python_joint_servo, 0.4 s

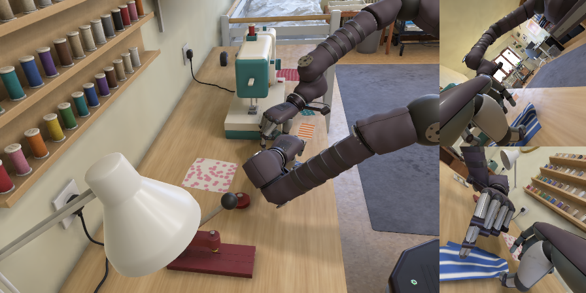R joints 25 53 36 85 26 10 -93, 741 -87 54, 34 26 -90, 60 68 42, 25, tips 15 13 140, 15 71 140, 7 35 80, -9 32 70, -22 31 63. L joints -5 78 -21 53 -116 -93 35, 663 -39 39, -10 -58 -81, 42 71 -57, 25, tips 15 -13 140, 15 -71 141, 6 -35 80, -9 -32 70, -22 -31 62. Torso joints 461. Camera 677 841 674, 20 -81 -55, -98 -19 -8
right.servo_j([0.436, 0.931, 0.633, 1.491, 0.456, 0.170, -1.630])
right.gripper.move(0.025)
right.move_thumb(0.015, 0.013, 0.140)
right.move_index(0.015, 0.071, 0.140)
right.move_middle(0.007, 0.035, 0.080)
right.move_ring(-0.009, 0.032, 0.070)
right.move_little(-0.022, 0.031, 0.063)
left.servo_j([-0.088, 1.362, -0.366, 0.930, -2.026, -1.631, 0.611])
left.gripper.move(0.025)
left.move_thumb(0.015, -0.013, 0.140)
left.move_index(0.015, -0.071, 0.141)
left.move_middle(0.006, -0.035, 0.080)
left.move_ring(-0.009, -0.032, 0.070)
left.move_little(-0.022, -0.031, 0.062)
torso.move(0.461)

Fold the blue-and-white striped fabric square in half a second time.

right.servo_j([0.438, 0.929, 0.633, 1.492, 0.456, 0.172, -1.630])
right.move_index(0.015, 0.071, 0.141)
right.move_little(-0.022, 0.032, 0.063)
left.servo_j([-0.082, 1.357, -0.371, 0.917, -2.028, -1.646, 0.621])
left.gripper.move(0.024)
left.move_thumb(0.015, -0.014, 0.140)
